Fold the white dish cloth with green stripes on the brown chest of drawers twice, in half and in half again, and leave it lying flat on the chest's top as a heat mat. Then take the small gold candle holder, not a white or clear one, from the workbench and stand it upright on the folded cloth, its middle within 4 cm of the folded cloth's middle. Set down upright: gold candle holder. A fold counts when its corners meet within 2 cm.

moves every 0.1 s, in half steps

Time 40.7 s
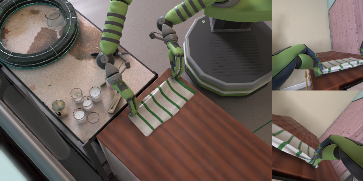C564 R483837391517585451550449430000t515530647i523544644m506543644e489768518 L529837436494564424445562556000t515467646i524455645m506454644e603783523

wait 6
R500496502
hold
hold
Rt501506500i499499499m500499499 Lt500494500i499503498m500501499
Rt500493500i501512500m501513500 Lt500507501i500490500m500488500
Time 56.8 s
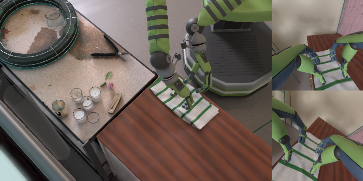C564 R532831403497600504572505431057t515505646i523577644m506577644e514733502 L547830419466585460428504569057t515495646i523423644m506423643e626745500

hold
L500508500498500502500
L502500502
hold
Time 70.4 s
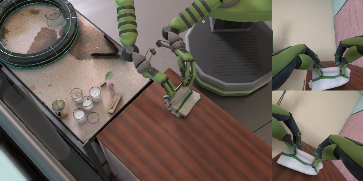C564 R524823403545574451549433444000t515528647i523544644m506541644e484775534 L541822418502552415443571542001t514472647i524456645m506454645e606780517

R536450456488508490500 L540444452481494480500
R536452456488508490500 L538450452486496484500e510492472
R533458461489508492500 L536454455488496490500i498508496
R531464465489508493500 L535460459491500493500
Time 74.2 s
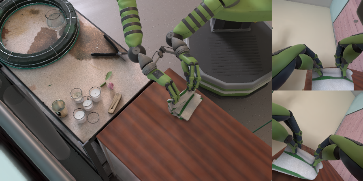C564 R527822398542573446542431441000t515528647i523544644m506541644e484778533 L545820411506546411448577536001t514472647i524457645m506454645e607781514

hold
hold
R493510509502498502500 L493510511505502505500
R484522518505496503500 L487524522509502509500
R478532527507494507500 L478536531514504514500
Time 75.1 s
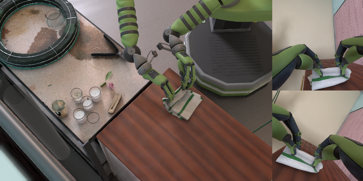C564 R522830404541577451548436440000t515528647i523544644m506541644e483777535 L539829418498556417440566546001t514472647i524457645m506454645e606782516

R479530525507488507500 L480534529522500525500
R481526521507486505500 L482528527522500525500
R484522516505486503500 L485522524520500525500
R490514512505488503500 L489516520515498522500
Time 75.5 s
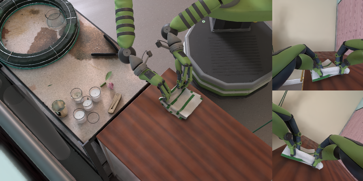C564 R519834407542580457554440441000t515528647i523544644m506541644e484776534 L535835422489564424432551553001t514472647i524457645m506454644e606781515

R493510509502490502500 L492512515512498516500
L497506510508498511500
hold
hold
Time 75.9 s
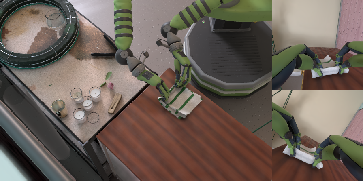C564 R518836408544580459557440443000t515528647i523544644m506541644e484777532 L533837424485567428428543555001t514472647i524457645m506454644e606779515

hold
hold
R500498502498498500500 L501498504500500502500
R500498502498496498500 L501498504503500504500
R498500502495496497500 L499498506503500506500
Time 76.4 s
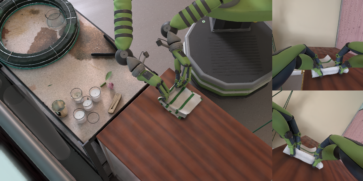C564 R518836409544580459557440444000t515528647i523544644m506541644e484777532 L533837424484568428428542555001t514472647i524457645m506454644e606779515

R498498502495496495500 L501498506503498506500
hold
R500498502
L502496502500500502500t501489500i497508496m500504498
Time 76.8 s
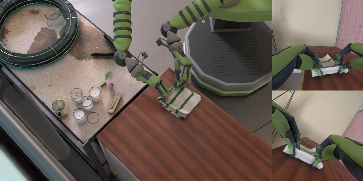C564 R518836409547578459557438446000t515528647i523544644m506541644e483780532 L533837425484568429426540555001t514472647i524457645m506454644e607779515

Lt501487499i497509495m500505497
Lt501485499i496510495
Lt501483499i496511494m500506497
Rt501517499i498491496m500495497 Lm500505497
Rt500501502i501507500m501511501 Lt501494500i499500497m500496499
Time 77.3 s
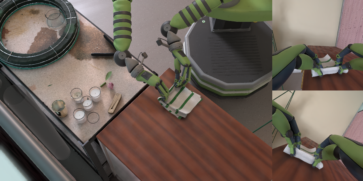C564 R518836409547578459557438446000t515528647i523544644m506542644e483780532 L533837425483568429426539555001t514471646i524456645m506454644e607779515

Rt500478502i502528502m501530502 L503498504t501512501i501484500m500483500
Rt500460499i501545501m500551500 Lt501524499i502470500m500477500
Rt501464498i500534501m499540499 Lt500525499i500477500m500475500
Rt501464495i498524498 Lt500514499i498483499
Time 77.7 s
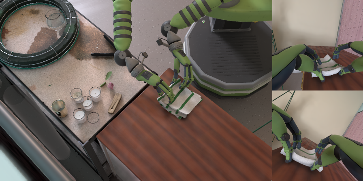C564 R518834408547578458557437447055t515516650i524585646m507589645e484779532 L533837425483568429426539555044t516489647i525431645m506431644e607778515

Rt501459491m500507498 Lt499507499
Rt500453488 L500502502t499506499
R497518507502500502500t500452487 Lt498506498
Rt500455487 Lt498506498
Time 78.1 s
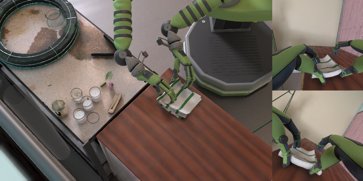C564 R518833408547578458557437447075t516506650i523595644m506596643e484778532 L533836425483568429426539555055t516494646i523424644m506423644e607779515

Rt500457487
Rt500457486
R493524509t500457485 L502498502t497505499
R490506514t500458486 L503482510
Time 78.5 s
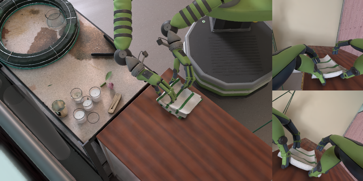C564 R518832408547578459557438447079t517501649i523595644m507596643e484778531 L533836425483568429426539555056t516495646i523424644m506423644e607779515

R486486516502502500500t500458485 L506462515
R485470520504506499500 L513444522502502498500
R489458520506514499500 L528434524506504499500t501498500
R498458516510524499500t498486493 L552440527512506498500t501496501e535364503
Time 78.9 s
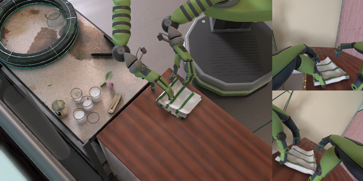C564 R515829410545579460556439443118t517463636i523595644m507596643e484773535 L534830428483569430427539556060t514498645i523424644m506423644e608769517

R510458511512534500500t498512506 L575448528516510500500
R515472506516540502500t499522510 L590458526520512497500t501498500
R517480504518544501500t499522509 L598466524522514497500
R515484506520544501500 L600470524524514497500
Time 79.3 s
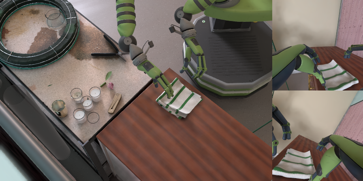C564 R517824411537583458543445429101t515480644i523595644m507596643e486762540 L546823432479575437431534564056t515495646i523424644m506423644e617744517

R515484506520544501500 L602474524524514497500
R515486506520544501500 L602474522524514497500
R517488504520544501500 L602474522524514497500
R517492504520544501500 L600472522524514497500e596410482
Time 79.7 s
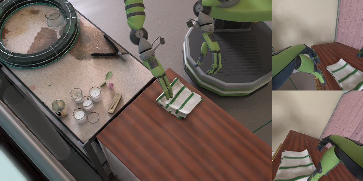C564 R518822412527588460524454415095t515485645i523595644m507596643e490749542 L562820436475582449437526573055t515494646i523424644m506423644e630726516

R517496504520544501500 L598472522524512497500
R515500504520544501500 L590476520522512497500
R513502506520544501500 L573480516518510497500
R513502504521544503500 L548486511
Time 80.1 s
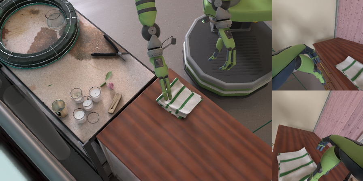C564 R520823412518592465503464407095t515485645i523595644m507596643e497736538 L576816440473588461442518580055t515494646i523424644m506423644e645714514

R513504506521544503500
R513504504523546503500e577418445 L511496505504500499500
R513502504520546501500e579426444 L505498503502500500500
R511502505520546501500e577436445 L502498502
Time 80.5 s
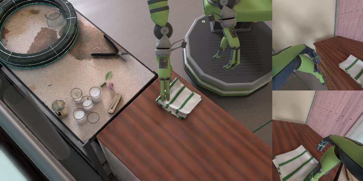C564 R521824413509596473480475405095t515485645i523595644m507596643e509723530 L579816440473589464444516581055t515494646i523424644m506423644e648712514

R511502505521544503500e571448447
R511502505521544503500e559462449
R511502505523544503500e546476453
R513502504522544501500
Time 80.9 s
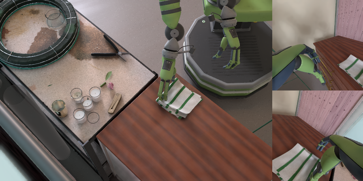C564 R522825414503598482457485411095t515485645i523595644m507596643e519716523 L579815440473589464444516581055t515494646i523424644m506423644e648712514

R513504504522544501500
R513506504520542501500
R513506504520540501500
R510504503516534502500
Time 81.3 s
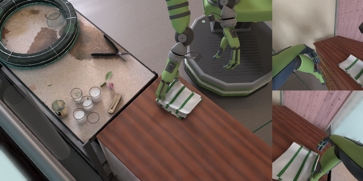C564 R524826415500600493438495422095t515485645i523595644m507596643e522716516 L579816440473589464444516581055t515494646i523424644m506423644e648712514

R508502503514526502500
hold
hold
hold
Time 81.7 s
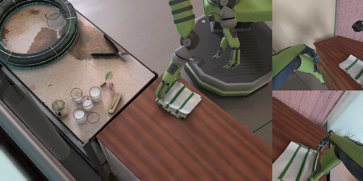C564 R524827415499600499429499429095t515485645i523595644m507596643e522718512 L579816440473589464444516581055t515494646i523424644m506423644e648712514

R502498502
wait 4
L500498502
hold
hold
hold
R495516511500494500500
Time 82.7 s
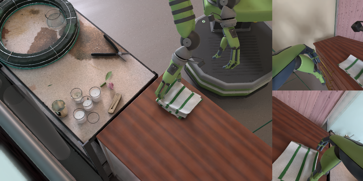C564 R524827415499600500429499429095t515485645i523595644m507596643e522718512 L578816440473589464444516581055t515494646i523424644m506423644e648712514

R488534518500488500500
R485546522500486500500
R489544520
R494538513
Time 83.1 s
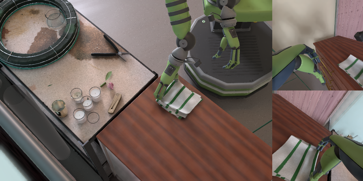C564 R522834418499600500434499425095t515485645i523595644m507596643e520719513 L578816440473589464444516581055t515494646i523424644m506423644e648712514

R499532506498504500500
R502526502500506500500
R504522501500508500500e486522484
R502512502500506500500
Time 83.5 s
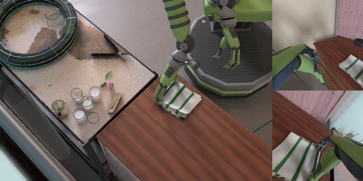C564 R522838418499600500432499427095t515485645i523595644m507596643e519722510 L578815440473589464444516581055t515494646i523424644m506423644e648712514

R500502502
R502482502
R506462499t501501500
R524446486502502498500
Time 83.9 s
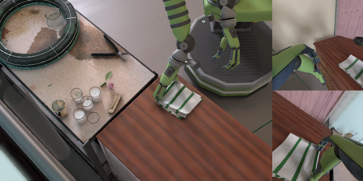C564 R522836418499600500431499428095t515486645i523595644m507596643e519722511 L578816440473589464444516581055t515494646i523424644m506423644e648712513

R543440474505502495500
R557448464509502493500
R561458463509500491500
R547474473507500493500
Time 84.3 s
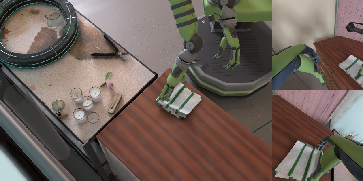C564 R531828413503600504430505428095t515486645i523595644m507596643e522720509 L578816440473589464444516581055t515494646i523424644m506423644e648712513

hold
hold
hold
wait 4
R500496500
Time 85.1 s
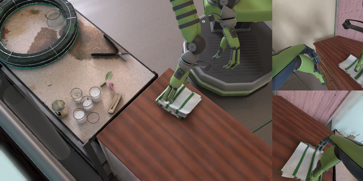C564 R533827412504600505430507429095t515486645i523595644m507596643e522720507 L578816440473589464444516581055t515494646i523424644m506423644e648712514

hold
hold
hold
R520498487
R540500472
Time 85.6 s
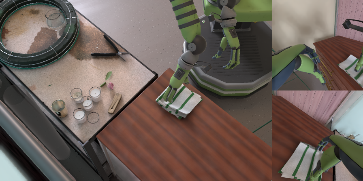C564 R533827411504600505430507429095t515486645i523595644m507596643e522721507 L578816440473589464444516581055t515494646i523424644m506423644e648712513

R566500450502500500500
R578502440e509540434
R569508446502500498500
R553518458
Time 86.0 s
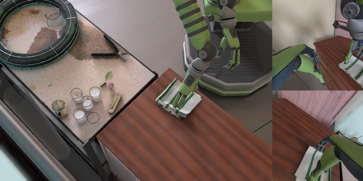C564 R544828403505600506430508429095t515486645i523595644m507596643e524726498 L578816440473589464444516581055t515494646i523424644m506423644e648712513

R529526476
R512530484
R501530492
R497530492
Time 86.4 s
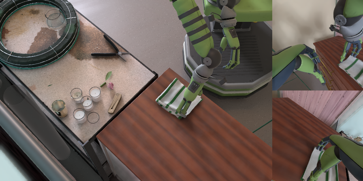C564 R547832400506600506430508429095t515486645i523595644m507596643e524730493 L578816440473589464444516581055t515494646i523424644m506423644e648712514

R497528494
R497526494
R497516496
hold
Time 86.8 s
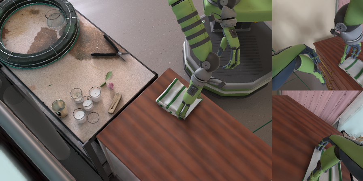C564 R546837398506600506430508429095t515486645i523595644m507596643e524733491 L578816440473589464444516581055t515494646i523424644m506423644e648712514

hold
R502496502m499500501
R500480502
R498462502i501501500
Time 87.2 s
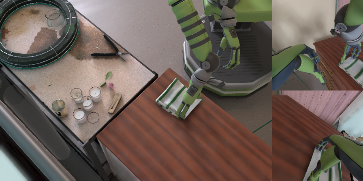C564 R546836398506600506430508429095t515486645i523595644m506596644e524733491 L578816440473589464444516581055t515494646i523424644m506423644e648712514

R488446500
R474440500498500502500
R443446498495500507500
R417460496491500509500i499500500
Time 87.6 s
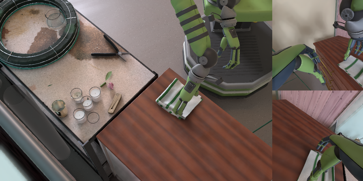C564 R541828398504600505430506428095t515486645i524596644m506596644e524729495 L578816440473589464444516581055t515494646i523424644m506423644e648712514

R404470495489500510500e480492533
R413480496491500509500e480496527
R441486498493500507500
R470492500
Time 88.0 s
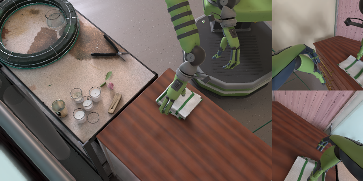C564 R527825396500600500430500428095t515486645i523596644m506596644e521727499 L578815440473589464444516581055t515494646i523424644m506423644e648712514

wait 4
R502496502
hold
R504496501
hold
hold
R482488503498502502500
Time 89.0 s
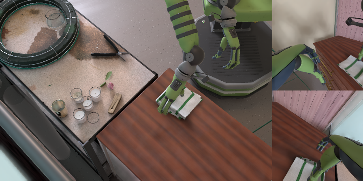C564 R527825396499600499430499428094t515486645i523596644m506596644e521727500 L578816440473589464444516581055t515494646i523424644m506423644e648712514

R458478504497506505500
R426466504495510507500
R402456504495512509500
R385450504493514511500
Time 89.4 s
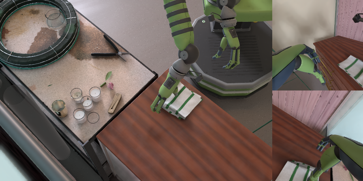C564 R517821396496600497427495431095t515486645i523596644m506596644e521725502 L578816440473589464444516581055t515494646i523424644m506423644e648712514

R378448505494514513500
R373448504492516513500e485500522
R371450504492516513500
R369458504492518513500
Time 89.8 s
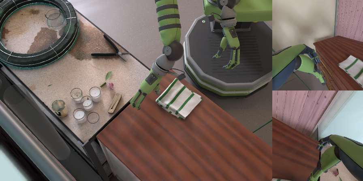C564 R497813396489599494423488438095t515486645i523596644m506596644e519724506 L578816440473589464444516581055t515494646i523424644m506423644e648712514

R367466505490518516500
R367476505490518516500
R363484505490520518500
R363492505490520518500
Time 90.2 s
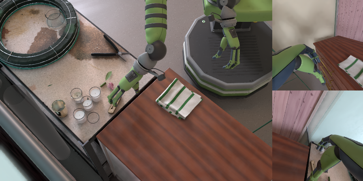C564 R475809396481598491418479447094t515486645i523596644m506596644e517727506 L578816440473589464444516581055t515494646i523424644m506423644e648712514

R363496505490520518500e474542486
R365500503488520518500e471548482
R365500503488520518500e471552480
R365500503488520518500e472556474
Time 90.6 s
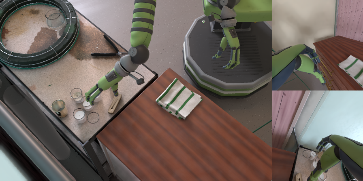C564 R453809396471595489415469457095t515486645i523596644m506596644e513733504 L578816440473589464444516581055t515494646i523424644m506423644e648712514

R365500505488520518500
R363502505490520518500
R365506505490518516500
R367516503494514513500
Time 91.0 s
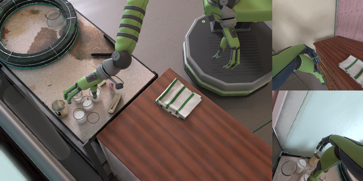C564 R431809396462592487414460468095t515486645i523596644m506596644e509743499 L578816440473589464444516581055t515494646i523424644m506423644e648712514

R375524504495508509500
R395526503497504507500
R418524504
R450514503
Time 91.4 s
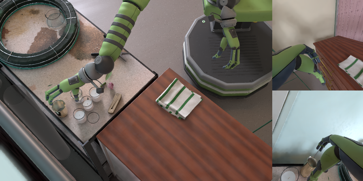C564 R412813396459590487414457472094t515486645i523596644m506596644e505756494 L578816440473589464444516581055t515494646i523424644m506423644e648712514

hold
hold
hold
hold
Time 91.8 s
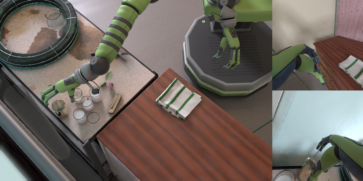C564 R409815396458590487415456473095t515486645i523596644m506596644e505760493 L578816440473589464444516581055t515494646i523424644m506423644e648712514

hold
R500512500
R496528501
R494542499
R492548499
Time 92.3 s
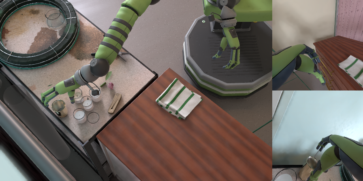C564 R408818396458590487415456473095t515486645i523596644m506596644e505762492 L578816440473589464444516581055t515494646i523424644m506423644e648712514

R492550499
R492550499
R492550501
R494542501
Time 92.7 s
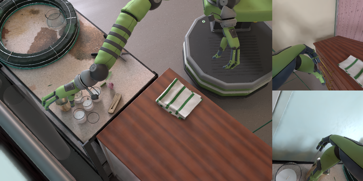C564 R407827395458590487415456473095t515486645i523596644m506596644e504768490 L578816440473589464444516581055t515494646i523424644m506423644e648712514

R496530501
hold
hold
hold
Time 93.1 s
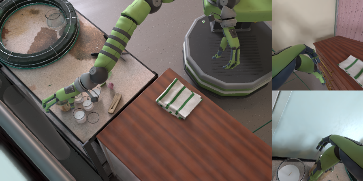C564 R406831395458590487415456473095t515486645i523596644m506596644e504771489 L578816440473589464444516581055t515494646i523424644m506423644e648712514

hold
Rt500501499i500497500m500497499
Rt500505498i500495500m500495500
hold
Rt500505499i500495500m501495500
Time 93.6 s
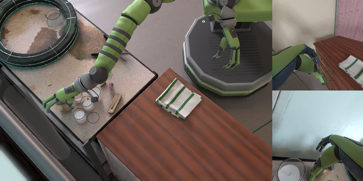C564 R406831395458590487415456473087t515489643i523592644m506591644e504771489 L578816440473589464444516581055t515494646i523424644m506423644e648712514

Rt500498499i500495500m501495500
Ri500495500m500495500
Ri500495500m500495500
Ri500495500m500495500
